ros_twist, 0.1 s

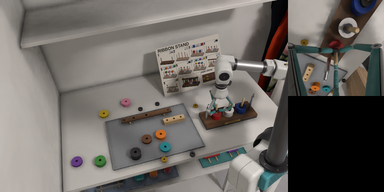R 457 -248 63, 0 -1 -100, -94 34 0, 22, tips 0 -18 166, 15 9 167, -15 9 167. Base. Camera -144 538 1133, 62 -36 -70, -55 -83 -7

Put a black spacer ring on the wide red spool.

twist: {linear: {x: 0.004, y: 0.005, z: -0.027}, angular: {x: 0.00, y: 0.00, z: 0.00}}
gripper: {position: 0.008}
thumb: {thumb_x: 0.000, thumb_y: -0.030, thumb_z: 0.000}
index: {index_x: 0.020, index_y: 0.020, index_z: 0.010}
middle: {middle_x: -0.030, middle_y: 0.020, middle_z: 0.020}
cmd_vel: {linear: {x: 0.000, y: 0.000}, angular: {z: 0.00}}
